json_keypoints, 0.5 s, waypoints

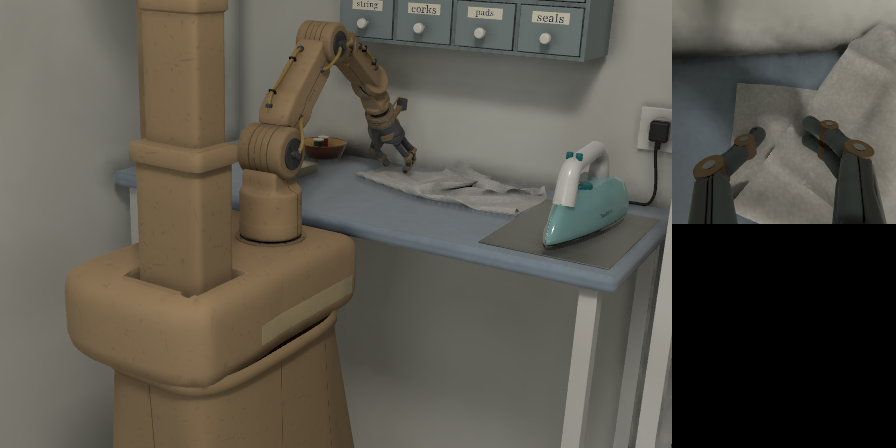R 542 22 26, 56 0 -83, 0 -100 0, 34, tips 0 -25 122, 10 23 123, -10 23 123. Camera -1126 -861 472, 81 50 -30, 53 -85 3
{"arm": {"points": [474.6, 22.7, 125.2, 541.8, 49.1, 25.7, 541.7, -4.5, 25.8], "thumb": [0.0, -24.6, 122.1], "index": [9.7, 23.4, 122.8], "middle": [-9.7, 23.5, 123.0]}}

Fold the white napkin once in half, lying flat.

{"arm": {"points": [462.4, 36.6, 119.4, 525.0, 65.6, 17.6, 527.0, 11.6, 17.8], "thumb": [0.0, -24.8, 121.6], "index": [9.7, 23.7, 122.8], "middle": [-9.7, 23.8, 123.0]}}
